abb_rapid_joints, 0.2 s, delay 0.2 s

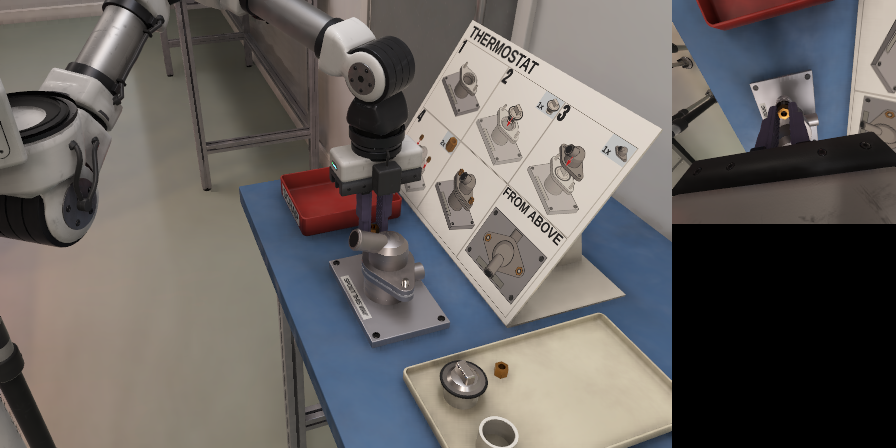R joints -44 124 89 119 59 75 -150, 624 -143 84, 1 -1 -100, 98 -19 1, 14. Torso joints 559. Camera 231 -688 568, 42 69 -58, 86 -52 0
MoveAbsJ [-44.0,124.3,88.9,118.7,59.1,74.7,-150.0], vmax, fine, tool0;
g_MoveTo 14.5;
Set_torso [558.7];

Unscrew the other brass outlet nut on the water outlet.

g_MoveTo 24.5;
